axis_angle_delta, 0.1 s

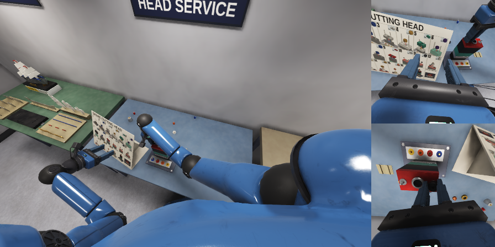R 517 90 993, 0 0 -100, 30 95 0, 22. L 491 341 1061, 61 -55 -57, -67 -74 0, 64. Base. Camera 102 -17 1704, 58 -14 -80, -24 -97 0

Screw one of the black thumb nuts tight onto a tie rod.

right position: 0.0 0.0 0.0; rotation: 0.00 0.00 -1.00 6.0; gripper: 0.0
left position: 0.0 0.0 0.0
base: 0.0 0.0 0.0
